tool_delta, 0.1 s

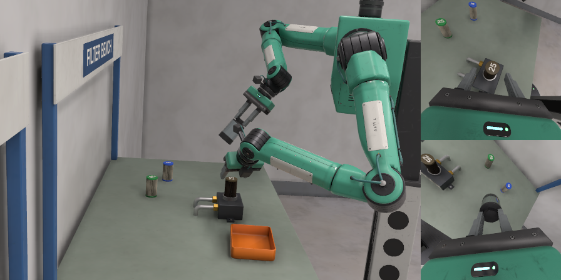R 144 387 1883, -60 79 -12, -69 -43 58, 33. L 113 503 1578, -20 68 71, 96 -1 29, 66. Camera 1468, 2 24 97, 100 -7 0

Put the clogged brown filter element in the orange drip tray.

R500500500500500500467 L495501531500500500497
